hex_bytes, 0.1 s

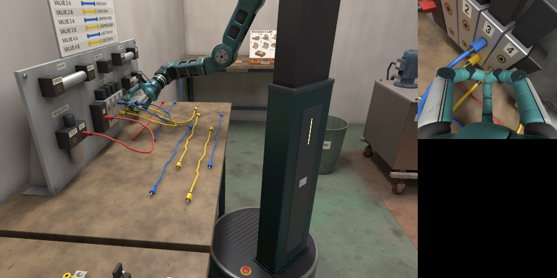R -339 370 1137, -78 55 -28, -28 10 96, 5, tips 0 -13 137, 1 0 137, -16 9 138. Base. Camera 1290, -1 42 91, 100 2 0

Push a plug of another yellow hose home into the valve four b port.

7FC807804800800800FFF800800800800800800800800800800800800
